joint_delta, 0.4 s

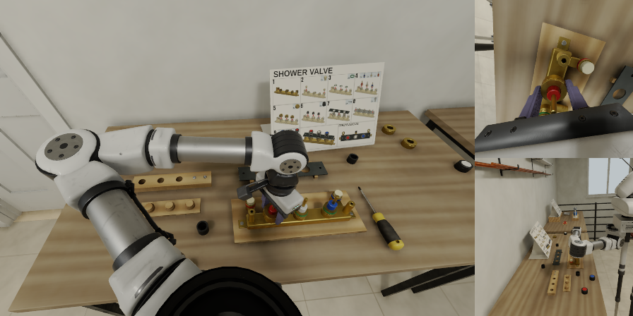R joints -47 97 84 143 81 88 146, 506 -127 71, 0 0 -100, 89 46 0, 46. Torso joints 594. Base. Head -6 47. Camera 249 -8 565, 68 -7 -73, -10 -100 0

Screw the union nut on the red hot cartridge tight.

R500500500500500500502524
